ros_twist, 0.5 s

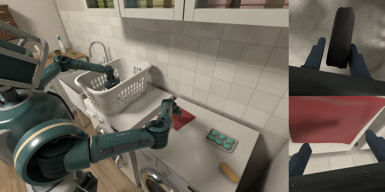R 693 -178 934, 55 21 -81, -34 94 1, 97. L 563 296 962, 0 0 -100, -96 26 -1, 40. Camera 70 -585 1614, 55 59 -58, 69 -72 -7

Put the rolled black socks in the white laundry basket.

right_twist: {linear: {x: 0.000, y: 0.000, z: 0.000}, angular: {x: 0.00, y: 0.00, z: 0.00}}
right_gripper: {position: 0.097}
left_twist: {linear: {x: -0.002, y: 0.001, z: -0.049}, angular: {x: 0.00, y: 0.00, z: 0.00}}
left_gripper: {position: 0.028}
